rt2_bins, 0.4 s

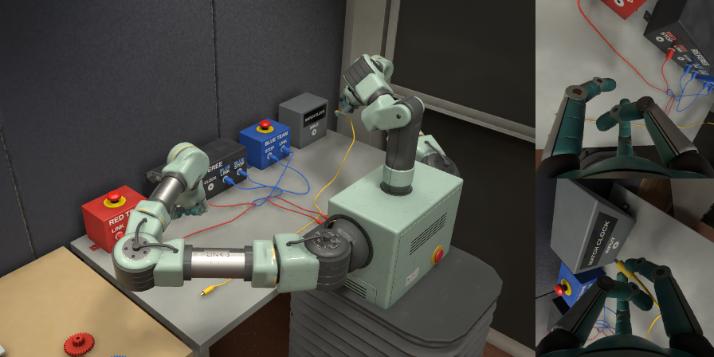R 601 -590 153, 57 0 -82, -82 0 -57, 19, tips 0 28 100, 11 2 146, -13 3 148. L 517 193 166, 43 -25 -87, 75 -44 50, 34, tips 0 -29 102, 20 -12 147, -20 -11 146. Base. Camera -485 952 1027, 58 -62 -53, -73 -68 1

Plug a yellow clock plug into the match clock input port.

0 150 137 84 128 128 128 248 128 128 128 128 128 128 128 128 128 128 128 128 128 128 128 194 128 128 128 128 128 128 128 128 128 128 128 128
